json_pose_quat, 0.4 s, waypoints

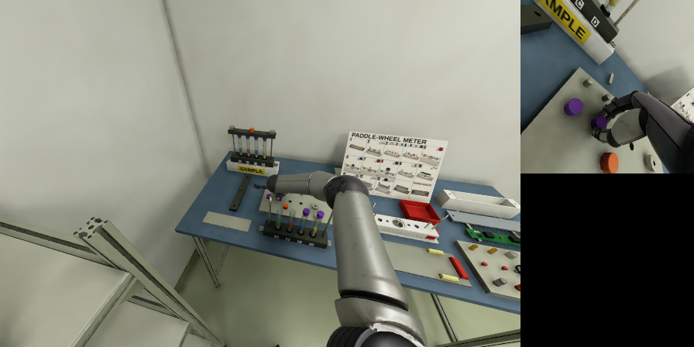R 610 -353 882, 0 0 -100, 61 -80 0, 17, tips 13 23 104, 20 53 105, 5 52 105, -9 34 54. Base. Head -24 40. Camera 129 -37 1508, 70 -31 -64, -41 -91 0
{"arm": {"position": [0.610, -0.353, 0.882], "rotation": [0.001, 0.947, 0.320, 0.000], "gripper": 0.017, "thumb": [0.013, 0.023, 0.104], "index": [0.020, 0.053, 0.105], "middle": [0.005, 0.052, 0.105], "ring": [-0.009, 0.034, 0.054]}, "base": [0.000, 0.000, 0.000], "head": [-0.420, 0.696]}

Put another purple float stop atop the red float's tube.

{"arm": {"position": [0.609, -0.353, 0.899], "rotation": [0.000, 0.946, 0.324, -0.001], "gripper": 0.002, "thumb": [0.013, 0.030, 0.103], "index": [0.019, 0.051, 0.105], "middle": [0.005, 0.049, 0.104], "ring": [-0.009, 0.034, 0.051]}}
